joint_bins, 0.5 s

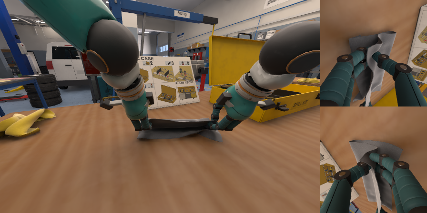R joints 72 63 -74 118 48 -66 -98, 505 -177 895, 53 9 -85, -85 6 -52, 0, tips 0 -6 145, 12 1 146, -12 3 147. L joints 116 37 -121 110 54 -46 -59, 505 48 897, 53 -9 -84, 85 6 53, 0, tips 0 6 146, 12 -4 147, -12 -5 148. Torso joints 483. Base. Head 0 22. Camera 201 0 1076, 93 0 -37, 0 -100 0

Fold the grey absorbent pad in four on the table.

125 127 125 132 121 125 132 0 128 128 128 128 128 128 128 128 128 125 123 127 130 124 121 133 0 128 128 128 128 128 128 128 128 128 128 128 128 128 128 128
